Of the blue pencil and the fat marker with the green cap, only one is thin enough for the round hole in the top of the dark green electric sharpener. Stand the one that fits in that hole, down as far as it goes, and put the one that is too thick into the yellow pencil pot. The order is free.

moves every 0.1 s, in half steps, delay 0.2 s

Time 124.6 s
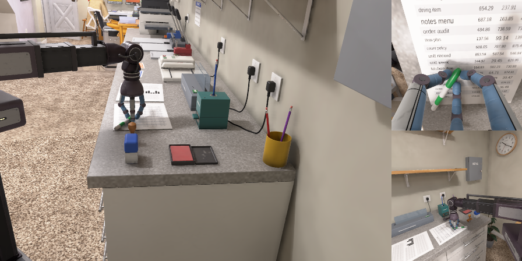C524 R447619539500600500594500466017t500481647i512508647m487508646e427557524

R500488500e503488501
R500474500e502474499
R500458500e502460499
R500454500e502454499
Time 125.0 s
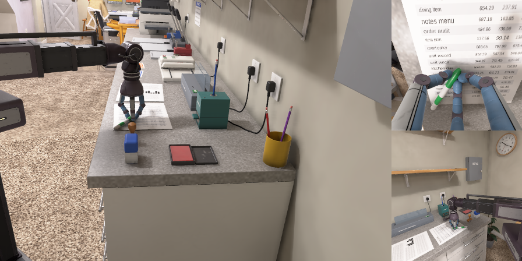C524 R447618539500600500594500466010t500482647i507507644m492507644e427555524

R500462500e502462499
hold
hold
hold
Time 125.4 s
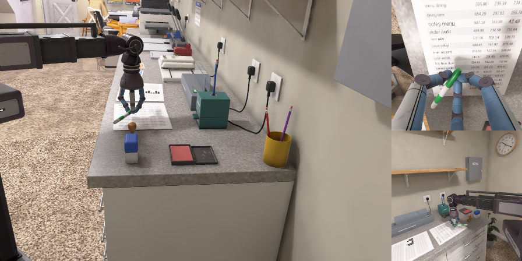C524 R447610539500600500594500466010t500482647i507507644m492507644e427549524

R508500493508500504500
R519498488516502505500
R536494480528502508500
R549490476537504509500
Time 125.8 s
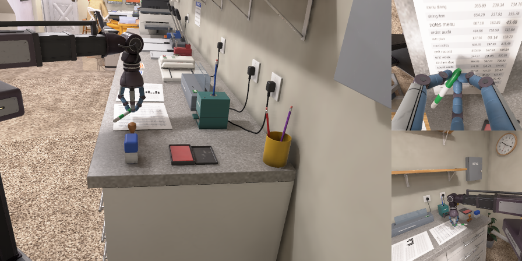C524 R448610539499600502594502466010t500482647i507507644m492507643e429549522

R561484474544504507500
R569478474546506506500
R576470474547506502500
R582464474546506498500
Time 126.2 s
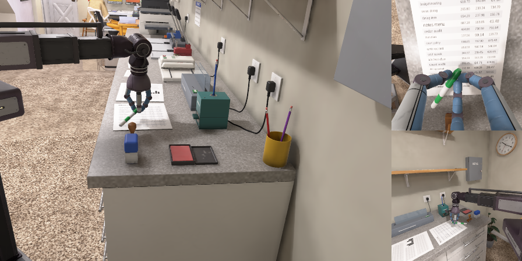C524 R457608535495597524593514466010t500482647i507507644m492507643e439549506

R588460472546508494500
R595454470546508492500
R600450466545510490500
R606446462543510489500
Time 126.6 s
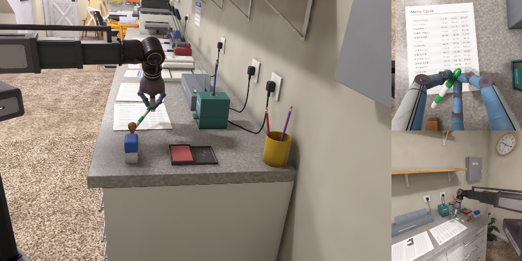C524 R471602531497586551592523467010t500482647i507507644m492507643e451549490

R608442457542512487500
R609440455539512485500
R608440451537512484500
R605440448535512485500
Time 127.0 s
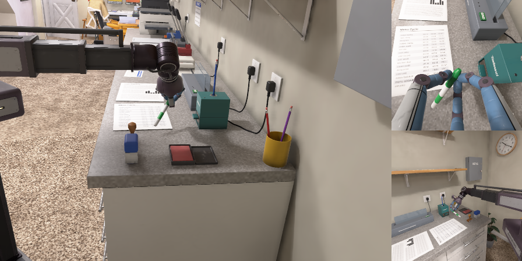C524 R490592525506570571591525468010t500482647i507507644m492507643e464549475

R604440444533512483500
R603440440531514484500
R602442438530514482500
R599442435528514483500
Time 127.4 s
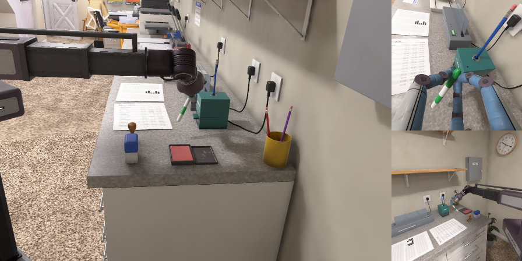C524 R509581517517552583591523466010t500482647i507507644m492507643e475549461

R597442434526514481500
R596442432526514481500
R595444428524514482500
R594444424524514484500
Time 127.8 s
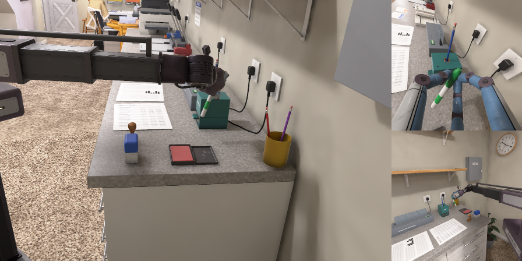C524 R530569504531533589590519462010t500482647i507507644m492507643e486549449

R592444420524516484500
R590444421522516485500
R590448419522516483500
R587448418520516483500
